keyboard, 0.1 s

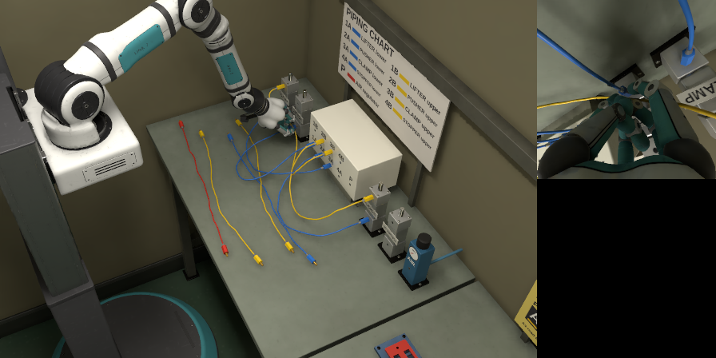R 66 1341 1500, 59 75 28, 67 -66 33, 24, tips 0 32 89, 16 -5 147, -3 -11 124, 8 -14 107, -15 -6 146. Base. Camera 1398, 0 73 68, 100 0 0

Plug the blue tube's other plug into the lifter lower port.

> a4 f2 s2 i1 l1 z6
